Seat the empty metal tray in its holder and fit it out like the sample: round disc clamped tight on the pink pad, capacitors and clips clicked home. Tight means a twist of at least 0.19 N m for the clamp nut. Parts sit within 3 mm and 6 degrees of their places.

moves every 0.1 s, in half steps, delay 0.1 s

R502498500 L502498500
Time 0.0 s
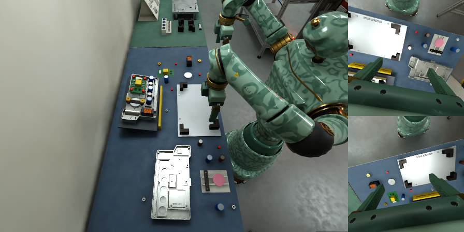C557 R556629435500600500500500400110e593594493 L533633347501600500500500400110e581596296

B501500500
B503500500
R500500500 L500500500 B506499500
B509498500
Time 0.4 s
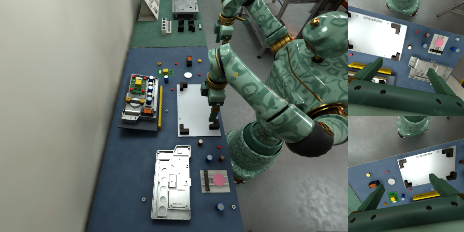C557 R555628435500600500500500400110e593594493 L533633347501600500500500400110e581596296

B512498500
B514498500
B516498500
B519498500
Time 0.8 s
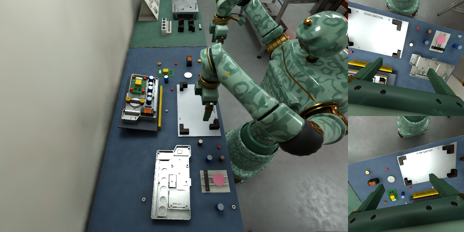C557 R549629436500600500500500400110e588594494 L527633348501600500500500400110e576596297

B521497499
B522497499
B522497500
B523496500
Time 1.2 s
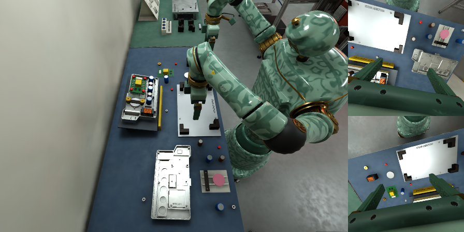C557 R540629437500600500500500400110e579594495 L517633349501600500500500400110e567596298

B523496500
B523497500
B523497500
B521497499
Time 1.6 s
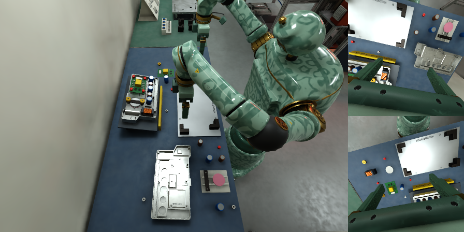C557 R530629439500600500500500400110e569594496 L507633351501600500500500400110e556596300

B519497499
B518498500
B516498500
B513498500
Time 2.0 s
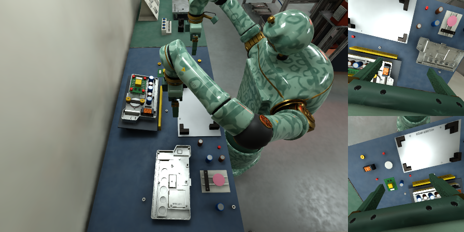C557 R522629440500600500500500400110e560594498 L499633352501600500499500400110e548596301

B510499500
B508499500
B505499500
hold
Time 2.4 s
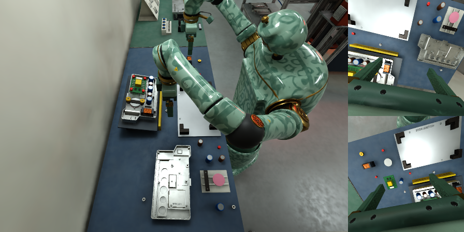C557 R518629441500600500500500400110e555594498 L494633353501600500499500400110e543596302

hold
hold
hold
hold
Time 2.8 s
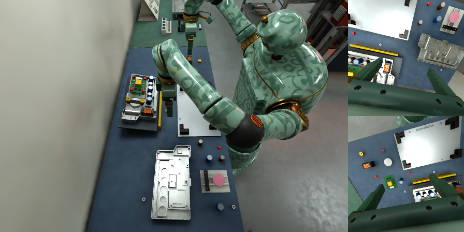C557 R517629441500600500500500400110e555594498 L494633353501600500499500400110e542596302

hold
R502500500e500498500 L502500500e500498500
R502502500e500494502 Le500494498
Re501488504 L500502500e500490498
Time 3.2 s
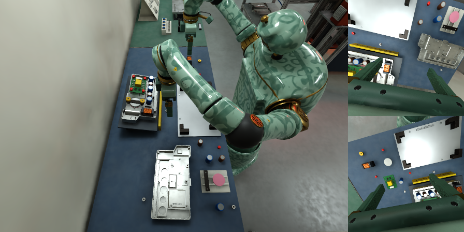C557 R517629441500600500500500400110e555593498 L494633353501600500499500400110e542596302

Re501484504 Le501488498
Re501484504 L502500500e501488496
R502498500e501486504 L502498500e501488498
Re503488503 Le501490498
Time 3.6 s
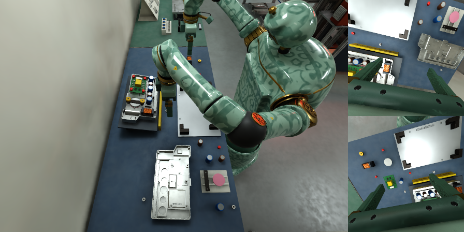C557 R517629441500600500500500400110e555590499 L494633353501600500499500400110e543593301

L502498500
hold
L500498500
hold
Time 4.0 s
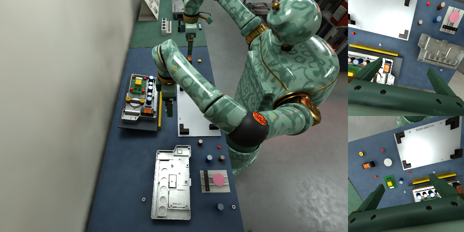C557 R517629441500600500500500400110e556589499 L494633353501600500499500400110e543592301

hold
hold
R502512510500506500497 L502508481500498500494
R505532519500514500491 L501522461500496500483
R507558529500522500500 L502540440500494500500
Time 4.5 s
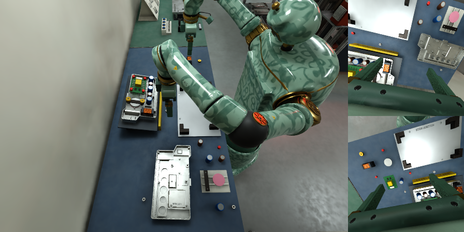C557 R517630441500600500498500400107e556589500 L494634351501600500500500400104e543592300

R507580539500528500494 L503554425500492500488
R509592545500532500500 L503564417500490500500
R509594545500532500494 L502566415500490500488
R510592543500532500500 L502566415500492500500
